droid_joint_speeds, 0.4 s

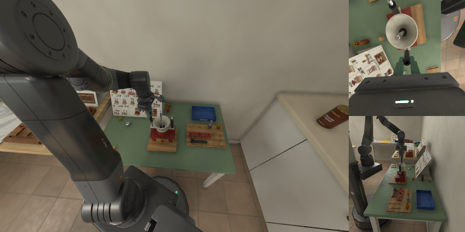R joints 60 25 99 0 55 -75, 208 -385 261, 0 0 -100, -25 97 0, 17. Torso joints 489. Base. Head -61 50. Camera -133 -69 776, 31 -56 -77, -88 -48 0

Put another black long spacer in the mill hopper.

[0.00, 0.19, 0.09, 0.00, -0.28, 0.00, 1.00, 0.000, 0.000, 0.000, 0.000, 0.00, 0.00]
